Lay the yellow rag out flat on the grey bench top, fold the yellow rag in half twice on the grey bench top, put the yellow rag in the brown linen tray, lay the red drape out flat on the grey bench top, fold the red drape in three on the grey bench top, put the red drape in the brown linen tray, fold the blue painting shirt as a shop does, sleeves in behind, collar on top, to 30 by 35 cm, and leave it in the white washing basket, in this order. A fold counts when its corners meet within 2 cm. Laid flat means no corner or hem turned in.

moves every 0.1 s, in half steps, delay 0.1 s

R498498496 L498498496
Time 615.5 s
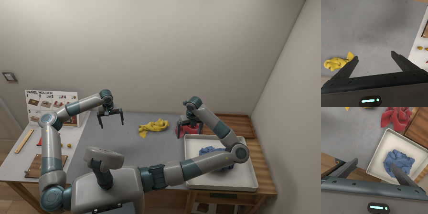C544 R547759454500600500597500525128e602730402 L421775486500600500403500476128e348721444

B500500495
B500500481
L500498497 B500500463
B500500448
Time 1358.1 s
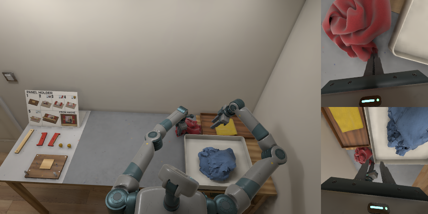C544 R594774488467592522468511406042e657741404 L542834512499600501537501407003e493759442

L497506494
hold
hold
L495504493
hold
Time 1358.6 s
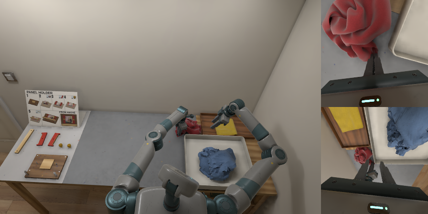C544 R594774488467592522468511406042e657741404 L542834512499600501537501407003e493759442

hold
hold
hold
hold
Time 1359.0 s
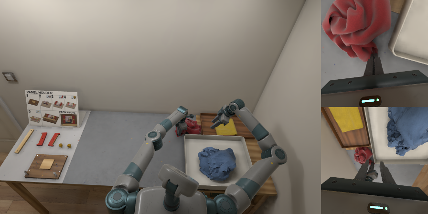C544 R594774488467592522468511406042e657741404 L542834512499600501537501407003e492760442

L497506494
hold
hold
L495504493
hold
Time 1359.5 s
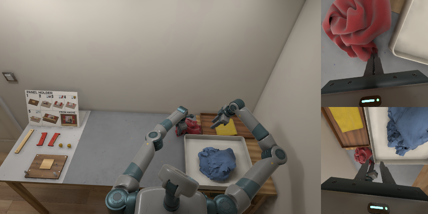C544 R594774488467592522468511406042e657741404 L542834512499600501537501407003e493759442

hold
hold
hold
L497506494
hold
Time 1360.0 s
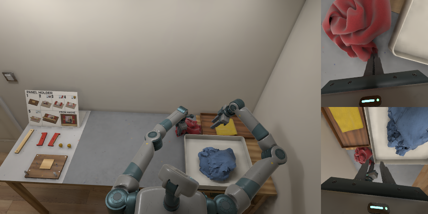C544 R594774488467592522468511406042e657741404 L542834512499600501537501407003e493759442

hold
L495504493
hold
hold
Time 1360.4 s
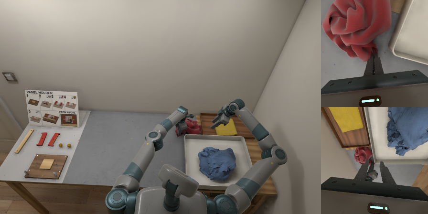C544 R594774488467592522468511406042e657741404 L542834512499600501537501407003e493759442

hold
hold
hold
L497506494
hold
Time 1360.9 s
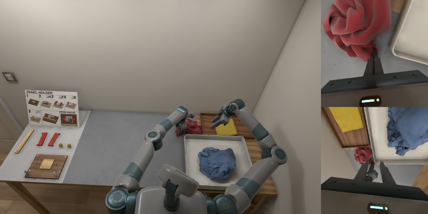C544 R594774488467592522468511406042e657741404 L542834512499600501537501407003e493759442

hold
L495504493
hold
hold
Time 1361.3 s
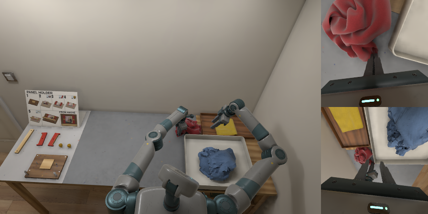C544 R594774488467592522468511406042e657741404 L542834512499600501537501407003e493759442

hold
hold
L497506494
hold
hold
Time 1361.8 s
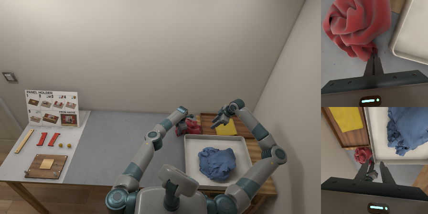C544 R594774488467592522468511406042e657741404 L542834512499600501537501407003e493759442

L495504493
hold
hold
hold
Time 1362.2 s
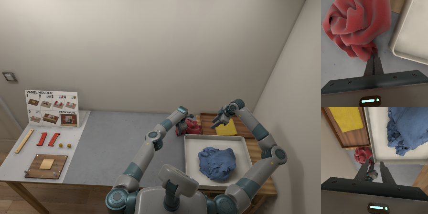C544 R594774488467592522468511406042e657741404 L542834512499600501537501407003e493759442

hold
L490486493501500499500
L484472491501502496500
L473442489504506493500
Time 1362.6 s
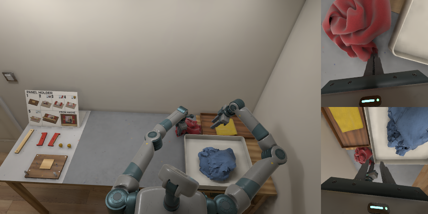C544 R594774488467592522468511406042e657741404 L541833512499600501537501407003e488760444

L464414483507508490500
L455398478511510488500
L451394474515512487500
L448392469518514486500
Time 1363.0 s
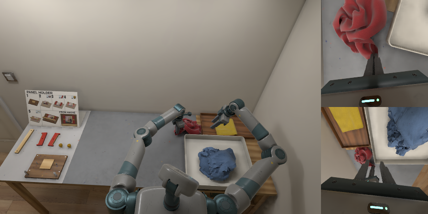C544 R594774488467592522468511406042e657741404 L536821510505600506533504406003e466757449

L446392467521514486500
L449392467521514489500
L452392467521514489500
L453390465521514492500
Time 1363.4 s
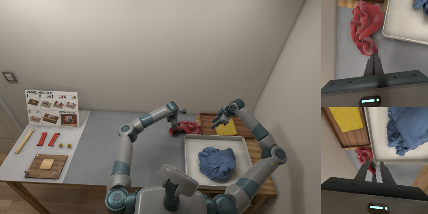C544 R594774488467592522468511406042e657741404 L529806506511598516527513405003e450753450

L453388465521514495500
L450386466520514496500
L449386470521514498500
L449386470521512498500
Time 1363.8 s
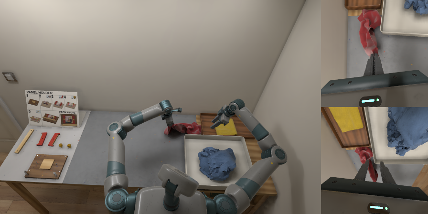C544 R594774488467592522468511406042e657741404 L520786501517594528519525405003e432744448

L450388468521512498500
L452388467520510499500e448458483
L453386465521510500500
L455386467521510500500
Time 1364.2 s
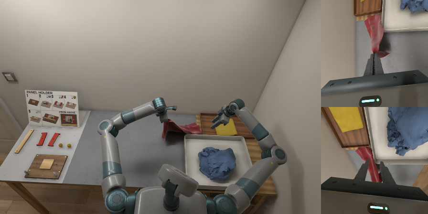C544 R594774488467592522468511406042e657741404 L513770497520591537514535407003e424738446

L455384467524508500500
L457384467524508500500
L460384464524506500500
L463384464524506500500
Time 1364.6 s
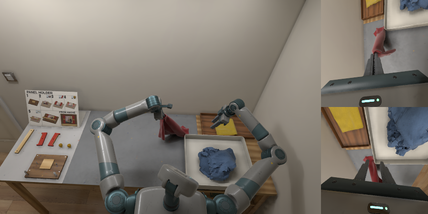C544 R594774488467592522468511406042e657741404 L506752492522585548510547412003e416730442

L464384465524506500500
L464386465524506500500
L464390468524504500500
L472406472518502501500
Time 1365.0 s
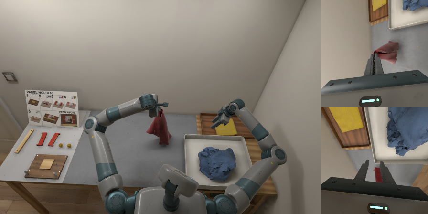C544 R594774488467592522468511406042e657741404 L501733486524578558507559419003e410721438

L479428481516502501500
L488456489
hold
hold
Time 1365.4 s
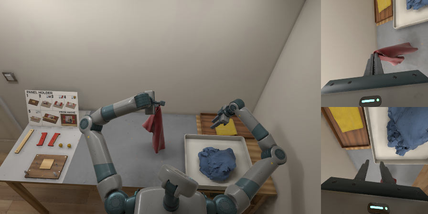C544 R594774488467592522468511406042e657741404 L497720483525572565505566425003e407715435

hold
hold
L498498496
hold
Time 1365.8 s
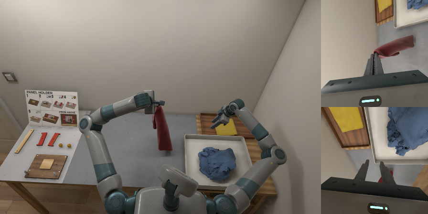C544 R594774488467592522468511406042e657741404 L497720483525572565505566425003e407714435

L497500494
hold
hold
L498498496
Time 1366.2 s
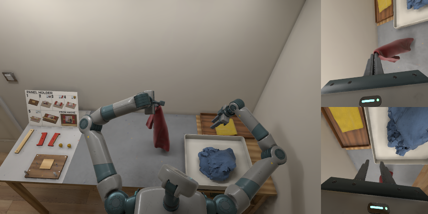C544 R594774488467592522468511406042e657741404 L497720483525572565505566425003e407714434

hold
hold
hold
hold
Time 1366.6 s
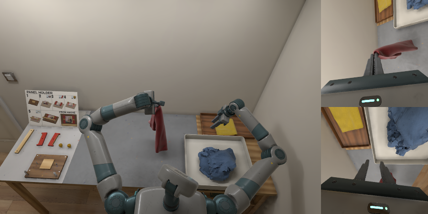C544 R594774488467592522468511406042e657741404 L497720482525572565505566425003e407714434

hold
hold
hold
hold
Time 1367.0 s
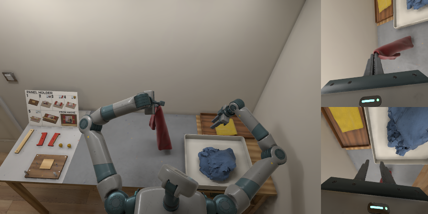C544 R594774488467592522468511406042e657741404 L497720482525572565505566425003e407714434

hold
hold
hold
hold
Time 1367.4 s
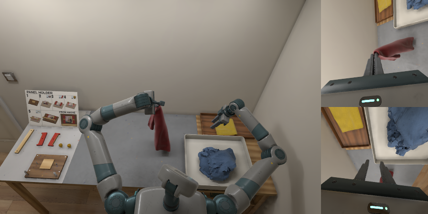C544 R594774488467592522468511406042e657741404 L497720482525572565505566425003e407714434

hold
hold
hold
hold
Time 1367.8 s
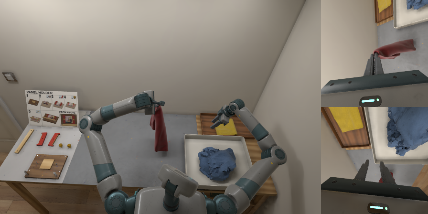C544 R594774488467592522468511406042e657741404 L497720482525572565505566425003e407714434

hold
hold
hold
hold
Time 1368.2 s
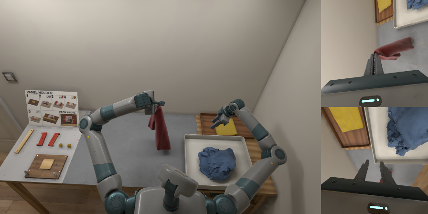C544 R594774488467592522468511406042e657741404 L497720482525572565505566425003e407714434

hold
hold
hold
hold
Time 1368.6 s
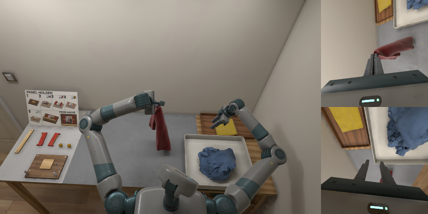C544 R594774488467592522468511406042e657741404 L497720482525572565505566425003e407714434

hold
hold
hold
hold
